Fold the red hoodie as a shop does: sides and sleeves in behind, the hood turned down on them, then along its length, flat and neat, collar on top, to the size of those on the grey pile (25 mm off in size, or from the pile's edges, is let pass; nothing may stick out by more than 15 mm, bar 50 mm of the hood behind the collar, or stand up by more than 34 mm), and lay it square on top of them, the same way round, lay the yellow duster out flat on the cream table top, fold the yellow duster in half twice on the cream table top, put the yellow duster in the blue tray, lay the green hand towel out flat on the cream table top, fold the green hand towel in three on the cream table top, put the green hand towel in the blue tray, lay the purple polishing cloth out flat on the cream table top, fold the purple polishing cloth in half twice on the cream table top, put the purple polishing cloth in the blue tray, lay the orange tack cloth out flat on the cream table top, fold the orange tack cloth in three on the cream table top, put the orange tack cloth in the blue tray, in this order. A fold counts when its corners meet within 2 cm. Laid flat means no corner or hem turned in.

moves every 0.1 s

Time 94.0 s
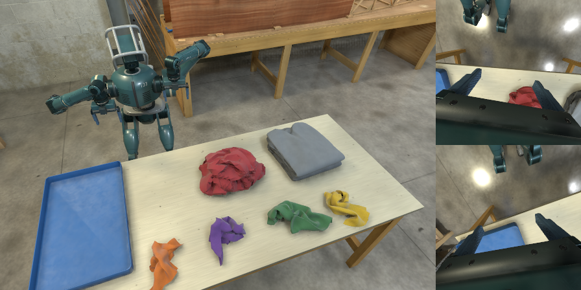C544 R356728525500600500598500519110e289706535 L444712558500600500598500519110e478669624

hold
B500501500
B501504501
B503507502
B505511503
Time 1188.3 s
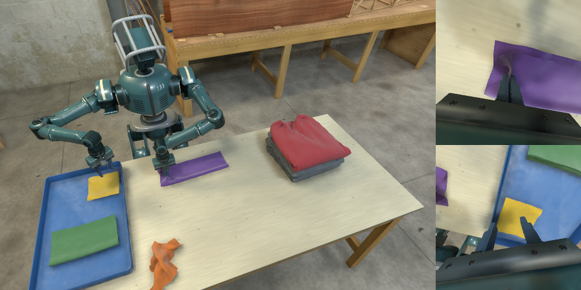C544 R368747454500600500435500424050e299700482 L431782479500600500593500538003e499704505

hold
hold
hold
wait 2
L499494500498500503500
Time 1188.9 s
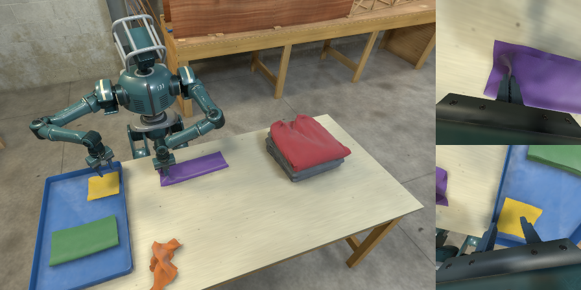C544 R368747454500600500435500424050e299700482 L432782479500600500593500538003e499704505

L499489500497500507500
L499487500497500509500
L498488500497500508500
L497493499498500505500
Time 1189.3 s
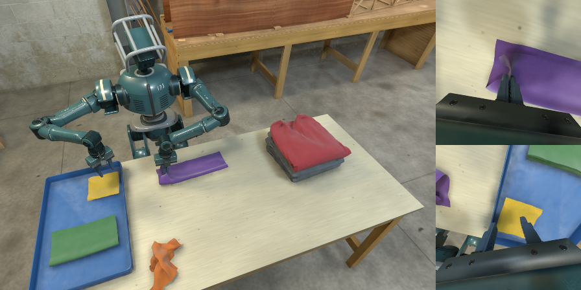C544 R368746454500600500435500424050e299700482 L431776479488599494592514537003e505703508

L496499499
L495501500
L495501500
L497501500
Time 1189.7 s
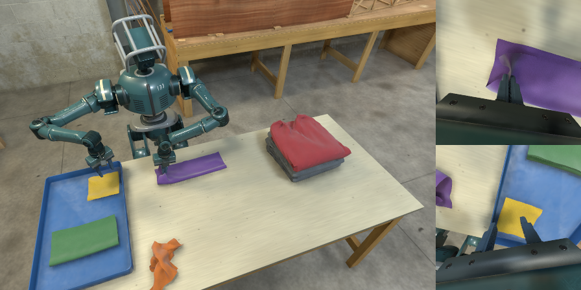C544 R368747454500600500435500424050e299700482 L429776479487599494592514537003e504703508

hold
hold
L498500500501500498540
L496500499502500496540
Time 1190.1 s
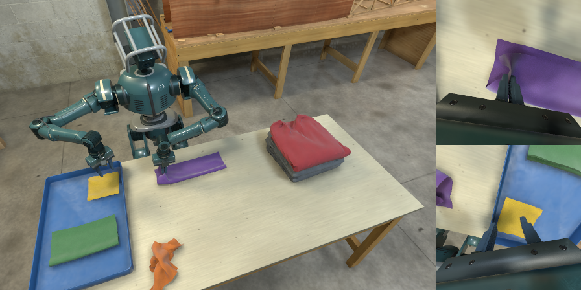C544 R368746454500600500435500424050e299700482 L428776479489599495592512537008e503703507

L496500499502500496540
L496500499501500496540
L495500499501500497540
L495500498501500498532
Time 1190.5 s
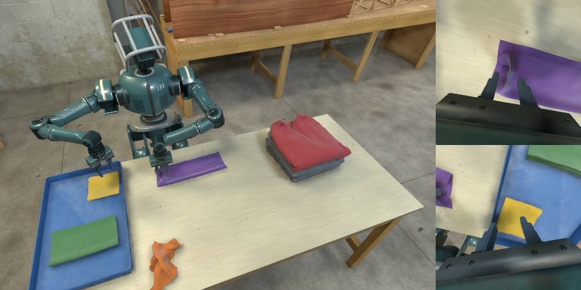C544 R368747454500600500435500424050e299700482 L426776478494600498592506538044e498703504

L494500497501500498500
L494500497501500498500
L495500498501500498500
L495500498500500498500
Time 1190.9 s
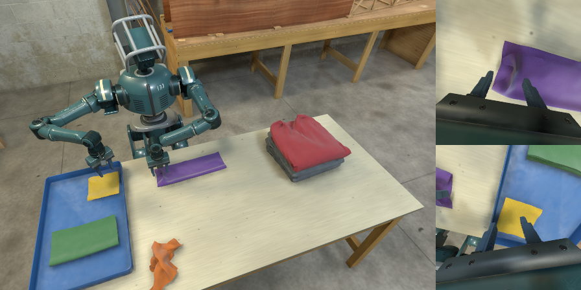C544 R368747454500600500435500424050e299700482 L424776477497600499593503538063e494703502

L495500498500500498500
L495500498501500498500
hold
hold
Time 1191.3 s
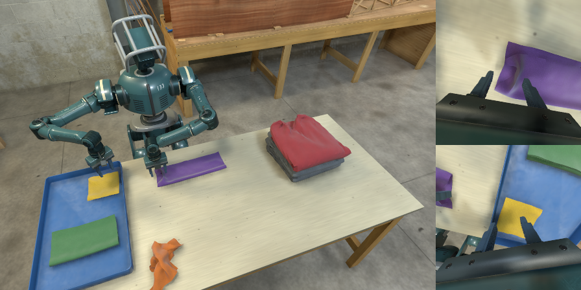C544 R368747454500600500435500424050e299700482 L422776476500600500593500538063e491702501

hold
L499500502500500500460
L498500504500500499460
L498500505500500499460
L498500505500500500460
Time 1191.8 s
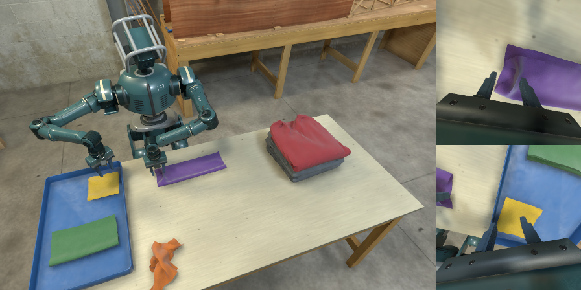C544 R368747454500600500435500424050e299700482 L421776478500600500593500538045e490702501

L498499505500500500463
L498499505
L498499505
L498499505
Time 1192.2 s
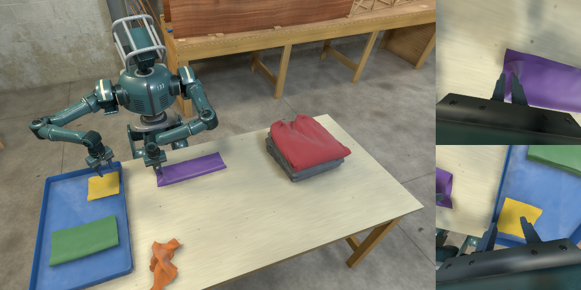C544 R368747454500600500435500424050e299700482 L421776480500600500593500538013e490702501

L498499505
L498501505
L497506506
L496511507
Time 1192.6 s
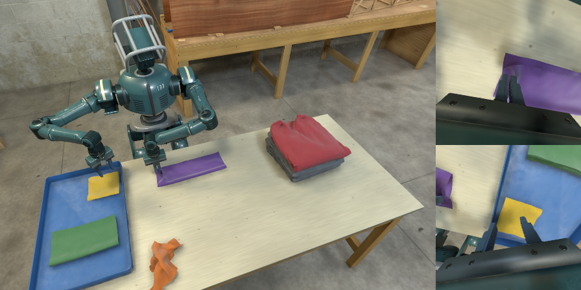C544 R368746454500600500435500424050e299700482 L420777482500600500593500538006e490703501

L497511506
L498508503
L499507502
L499507502
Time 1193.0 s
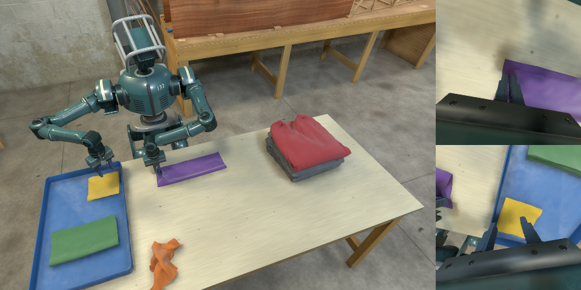C544 R368747454500600500435500424050e299700482 L419781484501600500593500538006e489705500

L498507502
L497507502
L498504501500500500497
L500501500
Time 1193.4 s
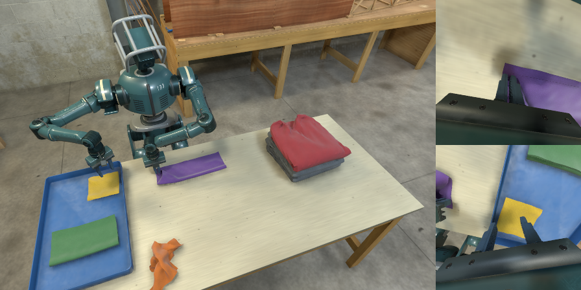C544 R368747454500600500435500424050e299700482 L418784485500600500593500538006e488707500

L500500500500500500506
hold
L500500500
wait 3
L500501500
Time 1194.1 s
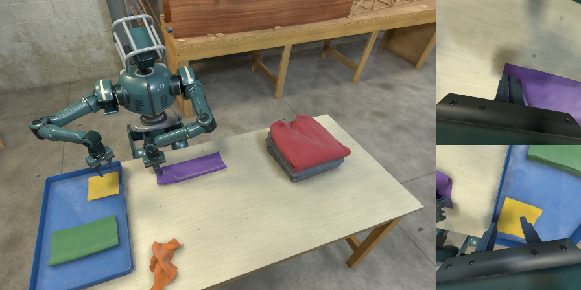C544 R368747454500600500435500424050e299700482 L418784485500600500593500538005e488707500

L500501500499500500500
L500501500
L500501501500502500500
L498502502500506500500
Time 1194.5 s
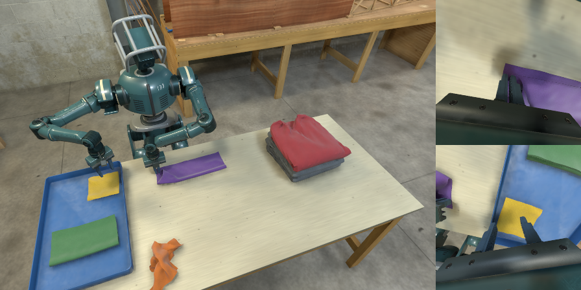C544 R368746454500600500435500424050e299700482 L418784485500600499593500537005e488707500

L497501503500509500500
L497501504500509500500
L497501504500509500500
L497500503500510500500
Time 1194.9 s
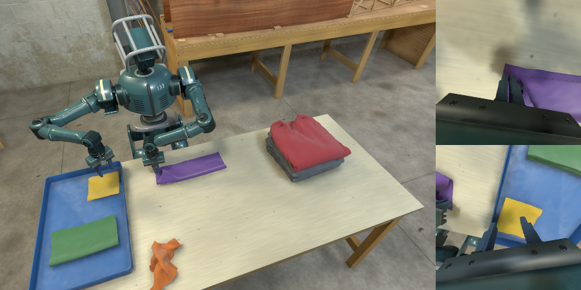C544 R368747454500600500435500424050e299700482 L416784487501600499597500524005e487706500

L496500503501510500500
L496501504501510501500
L497501503500509501500
L497500503500509500500
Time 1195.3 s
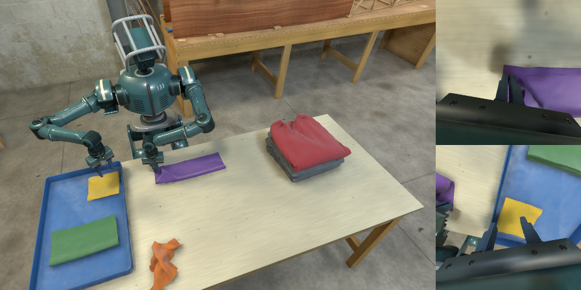C544 R368746454500600500435500424050e299700482 L415784488500600499600500509005e486706500

L497500503500510500500
L497501503500510500500
L497501503500507500500
L499500502500503500500
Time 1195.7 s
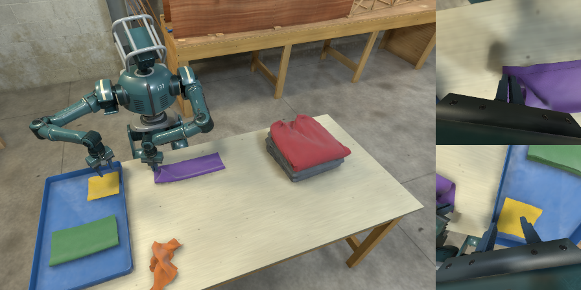C544 R368746454500600500435500424050e299700482 L414784489500600499600500495005e484706499

hold
hold
hold
L500495499500496500500
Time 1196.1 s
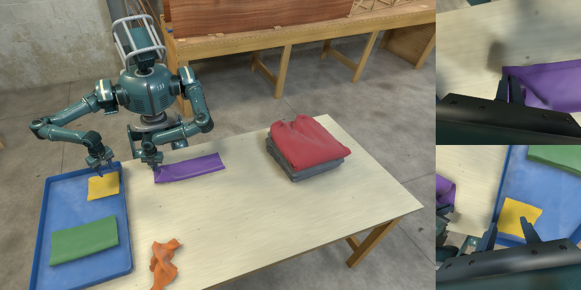C544 R368747454500600500435500424050e299700482 L414784489500600499600500495005e485706499

L501489499500493500500
L501486499500492501500
L501487498500492501537
L503491498500492500500
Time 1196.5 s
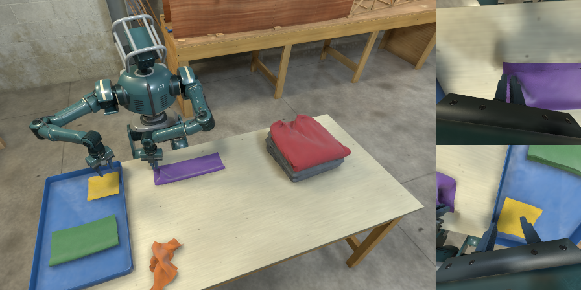C544 R368746454500600500435500424050e299700482 L414778489499600499600501507012e486703499

L504495498500492500500
L505497499500492500500
L505498499500491500500
L505498498500491500500
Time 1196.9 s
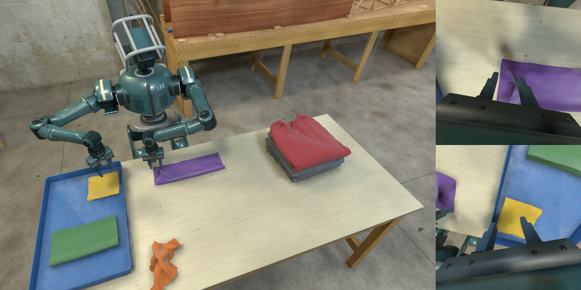C544 R368746454500600500435500424050e299700482 L416777488499600499598501521042e488702500

L506497498500492500500
L506496498500492500500
L505497499500492500500
L503498499
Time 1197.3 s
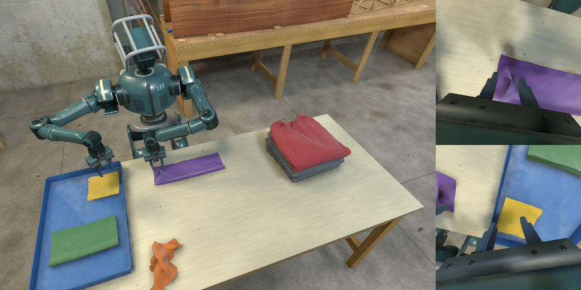C544 R368747454500600500435500424050e299700482 L419776487499600499595501532042e491702501

hold
hold
hold
L500500499500493500524
L499500497501486500500
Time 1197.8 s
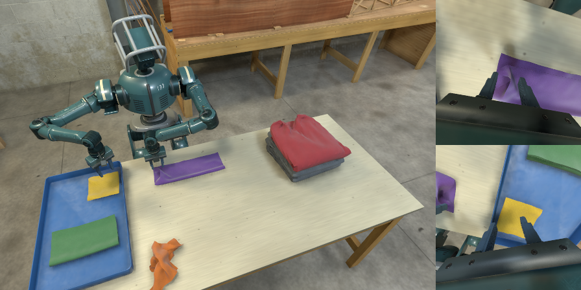C544 R368746454500600500435500424050e299700482 L419775487500600499593501536048e491702501

L499499497501484500500
L499499497500483499500
L499499497500483499500
L499499496500484500500
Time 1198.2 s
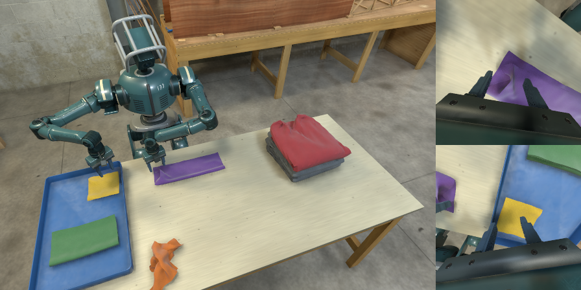C544 R368746454500600500435500424050e299700482 L419775486500600500583500556066e490703501

L500499496500484500500
L500499496500484500500
L499499497500484500500
L499499497500484500500
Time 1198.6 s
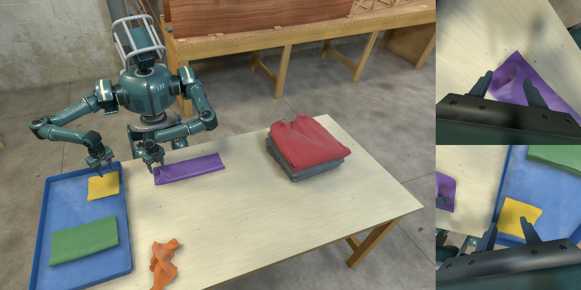C544 R368747454500600500435500424050e299700482 L418775484501600500564500577066e490703501

L500499496500484500500
L500499496500485500500
L500499496500485500500
L499499497500484500500
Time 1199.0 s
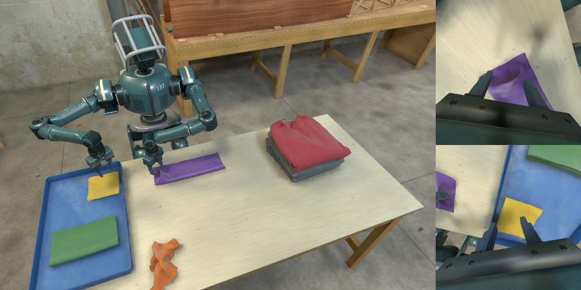C544 R368747454500600500435500424050e299700482 L418774482500600500543499590066e490704501

L499500497500484500500
L499501496500483500500
L499502495500483500500
L499503495500483499500
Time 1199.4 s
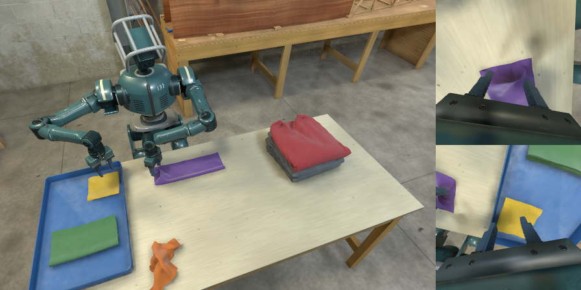C544 R368747454500600500435500424050e299700482 L418774480500600501518499598066e489705500

L499503496500483499500
L499502496499483500500
L499502496499483500500
L499502496500483500500
